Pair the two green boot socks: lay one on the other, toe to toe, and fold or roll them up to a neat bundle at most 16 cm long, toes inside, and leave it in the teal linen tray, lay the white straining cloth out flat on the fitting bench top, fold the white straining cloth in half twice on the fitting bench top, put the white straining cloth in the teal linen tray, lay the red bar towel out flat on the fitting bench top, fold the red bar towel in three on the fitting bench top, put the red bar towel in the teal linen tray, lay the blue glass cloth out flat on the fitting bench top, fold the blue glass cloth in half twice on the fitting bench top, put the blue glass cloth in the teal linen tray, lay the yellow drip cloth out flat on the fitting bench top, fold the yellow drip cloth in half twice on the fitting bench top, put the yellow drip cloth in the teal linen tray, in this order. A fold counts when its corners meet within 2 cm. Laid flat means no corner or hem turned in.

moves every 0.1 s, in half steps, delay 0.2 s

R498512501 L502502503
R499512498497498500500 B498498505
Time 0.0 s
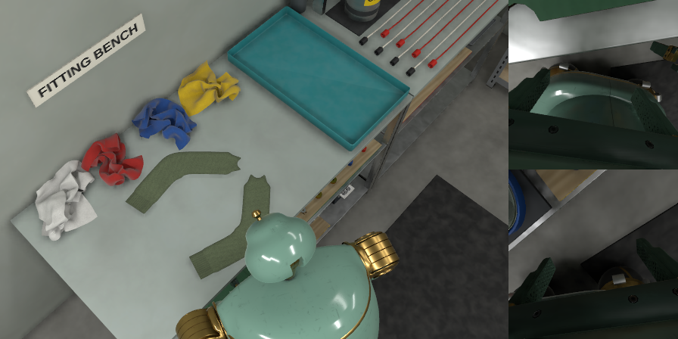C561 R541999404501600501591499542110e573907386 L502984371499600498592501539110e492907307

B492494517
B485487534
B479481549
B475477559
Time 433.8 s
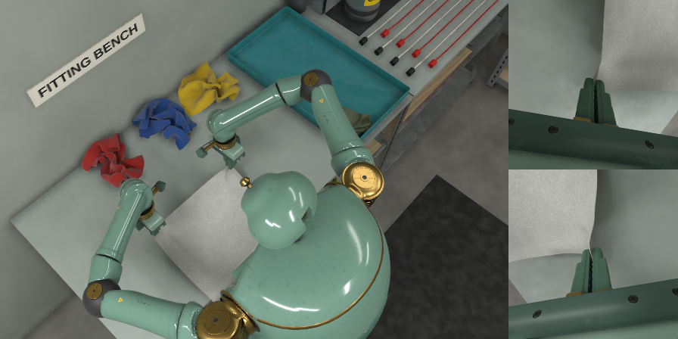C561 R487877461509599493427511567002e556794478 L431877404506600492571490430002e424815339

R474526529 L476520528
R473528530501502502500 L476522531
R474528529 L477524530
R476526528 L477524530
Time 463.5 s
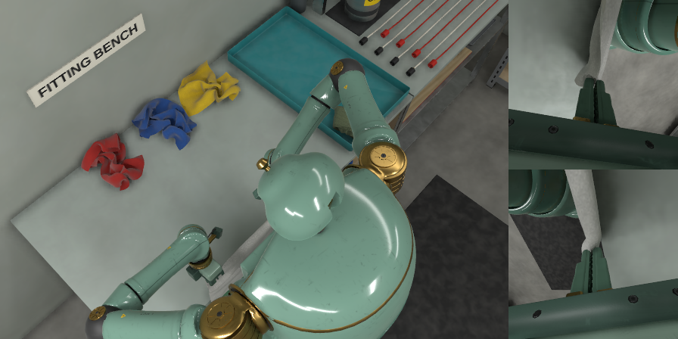C561 R532871422516598485429522567002e576777473 L475871364514598484569479431002e433798318

R462532543498500497500 L463526540498500497500
R462530543496500498500 L464528539498500497500
R462530543496500498500 L464526539496500498500
R464530542498500497500 L466524541496500498500
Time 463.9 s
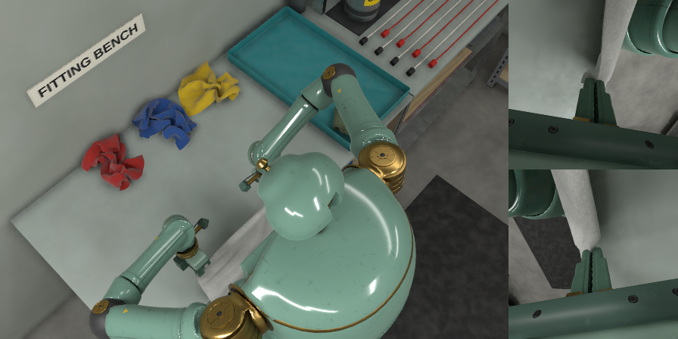C561 R523877430520596482429526566002e571780472 L466877373517597481569475432002e434799322

R466530541498500497500 L465524544498500497500
R465528544498500497500 L465526544498500497500
R464526545 L464526542
R461524544 L463526540
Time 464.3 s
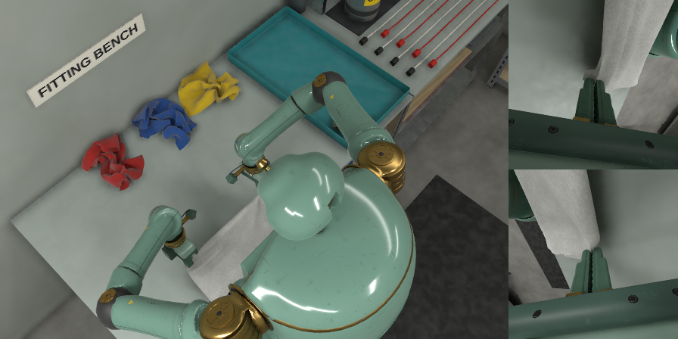C561 R514883439522595479430530565002e565785469 L457882382520596479568471433002e437801329

R462524546 L461524542
R460524547 L462520539
R465522544 L463516538
R475520534 L468514534
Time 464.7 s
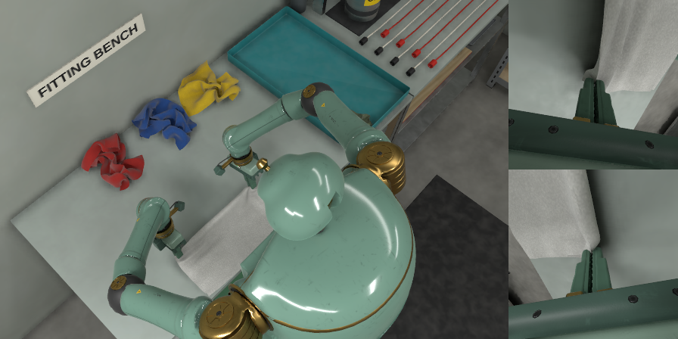C561 R504887449523595479430531565002e558791464 L448888391521595478568470433002e442804337

R482516526 L476510525
R490510517 L486506515
R499506508 L496502508
L503498500498500501500
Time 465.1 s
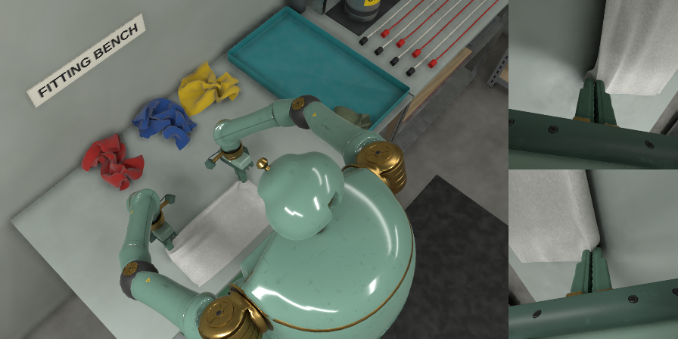C561 R497891456523595479431531565002e550797458 L441891397521595478568470433002e447805346

hold
hold
hold
hold
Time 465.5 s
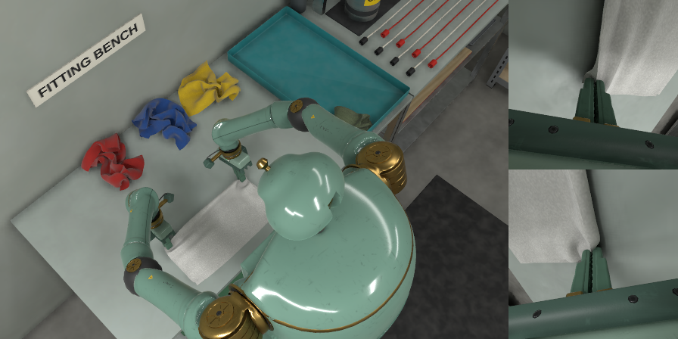C561 R497891456523595479430531565002e549798457 L440891398520595478568470433002e449805348

hold
L504496495
hold
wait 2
R506500498504498502514 L503498500502500503506
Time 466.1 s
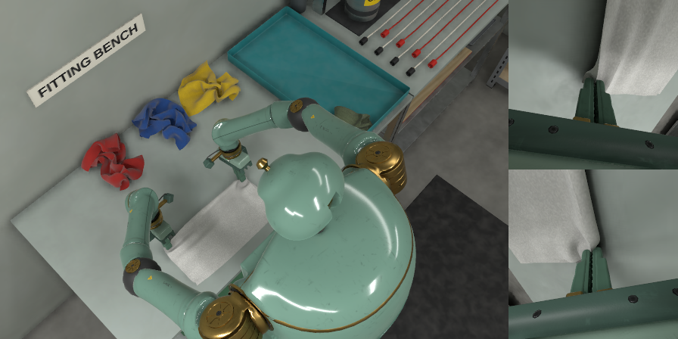C561 R497891456523595479430531565002e549797457 L440891398520595478568470433002e449805348

R503498500506498505518 L500498503506500505517
R497498502508500507500 L498498504509500508500
R495496504510500510512 L498498507510500510513
R494496505511500512500 L496498508511500512500
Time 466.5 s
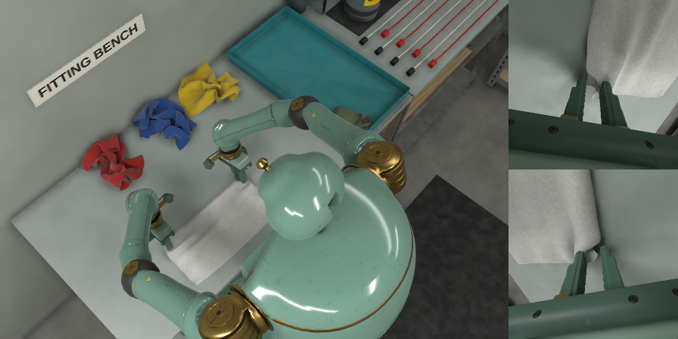C561 R496891456521596482429527565020e550797458 L439891398518596481569474432019e448805347

R493494508512500513500e459488476 L496496508511500512500
R493496508511500512500 L496494508510500513500
R493496510510500510500 L496494508508500511500
R497500512508500507500 L494496509508500507500
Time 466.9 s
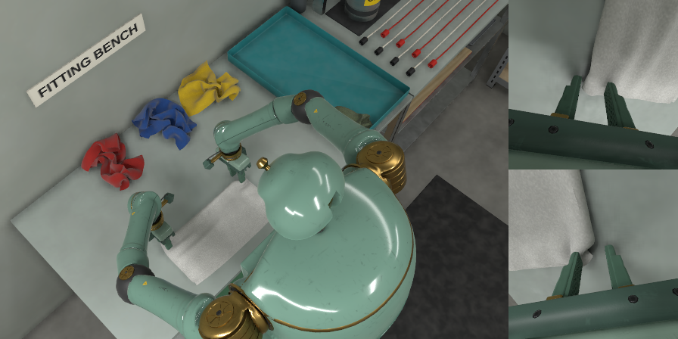C561 R493890457512599490427516567032e552793460 L437891401510599489570485431032e446804343

R495498514508500507500 L494494509506500505500
R498500511 L498494507505500506500
R500500507504498505500 L500496503504500505500
L501498502
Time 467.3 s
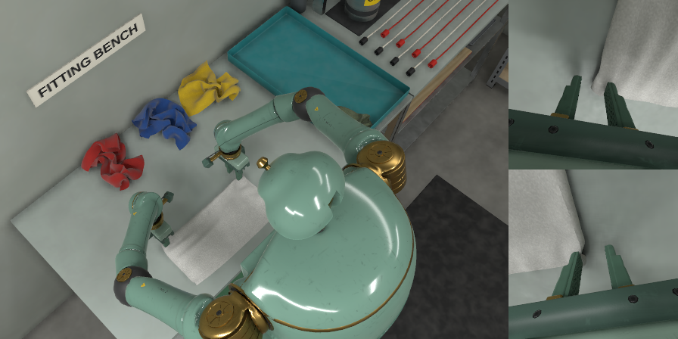C561 R491889460507600495427508568032e552791461 L435890403504600494571493430032e445803342

R507502502
hold
hold
hold
hold
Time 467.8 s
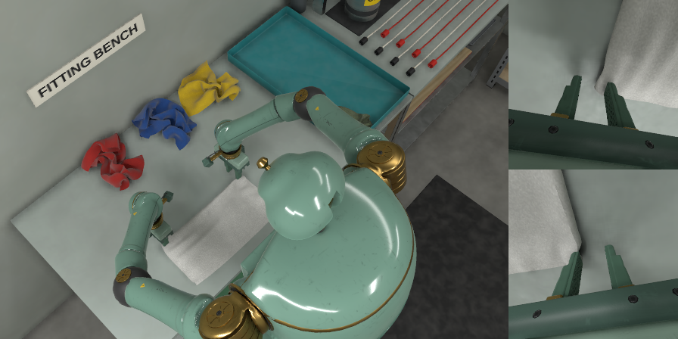C561 R490889460505600496426507567032e553791461 L434890403503600496571495430032e444803341

R504500499
R505498496
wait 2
R507500502502500499504 L506496498500500500504
R507486502504502502500 L507480500501500502500
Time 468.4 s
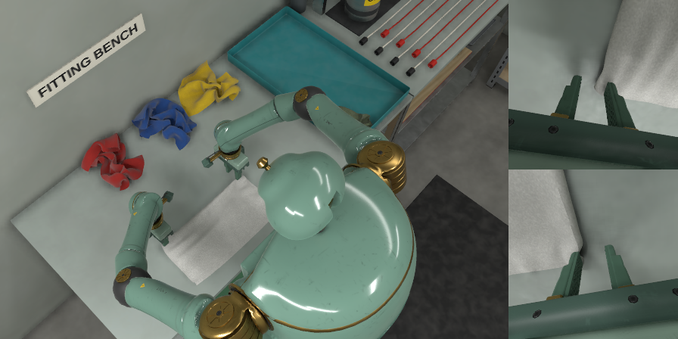C561 R490889460506600496426507567032e553791461 L434890403503600496571495430032e444803341

R506466501504502505500 L509458498504500505500
R509444498506500508500 L511436494506500508500
R514430495508500507504e478444507 L516424488506500508504
R524418492 L522410479e456454448
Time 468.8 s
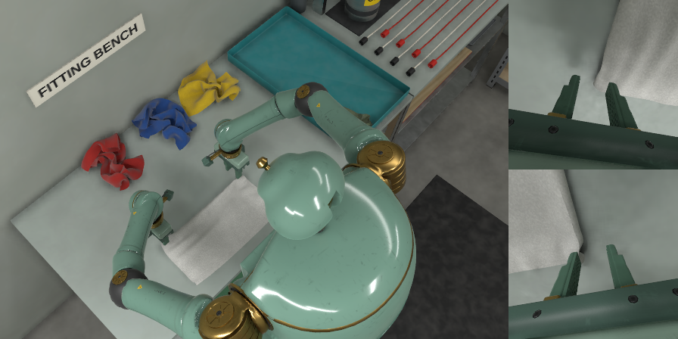C561 R490885460504600498427504568036e554788463 L434885403501600497571497430036e442801339

R535410486503500500504 L527404470498500501503
R547408480500500500500 L536400461
R558416471 L544406452497500500503
R563424467 L546416448
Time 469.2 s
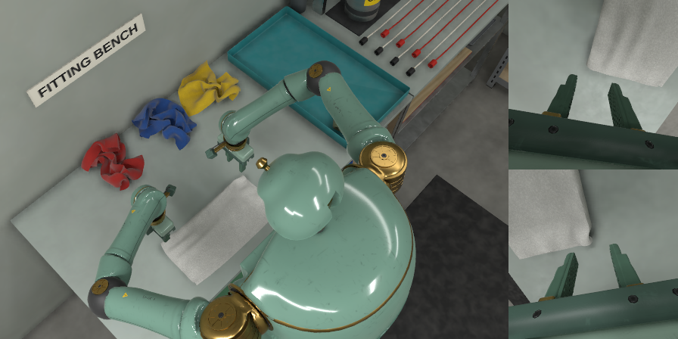C561 R493867457500600502427499568044e562773470 L437867399497600501571503430043e434791331

R562434469500500497504 L545430451
R554448475 L540448460
R543464480 L534466472
R528486491 L522486489
